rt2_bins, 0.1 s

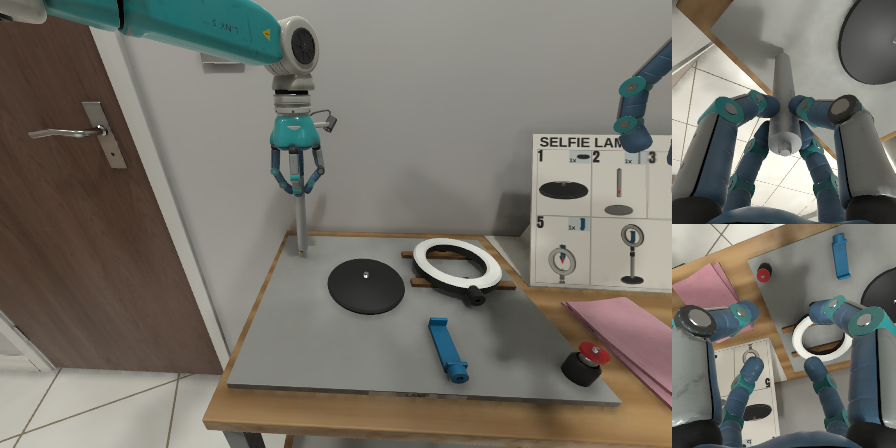R 356 -254 303, 0 0 -100, 89 45 0, 53, tips 0 -33 124, 33 0 123, 0 33 123, -33 0 123. L 593 95 179, 0 0 -100, 8 -100 0, 16, tips 0 14 123, 13 0 122, 0 -15 123, -15 0 123. Base. Head 3 29. Camera 168 4 334, 88 4 -48, 5 -100 0

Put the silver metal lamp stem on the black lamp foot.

0 128 128 128 128 128 128 148 128 128 128 128 128 128 128 128 128 128 128 128 124 120 130 128 128 163 253 128 128 128 128 128 128 128 128 128 128 128 128 128 128 128 128 128
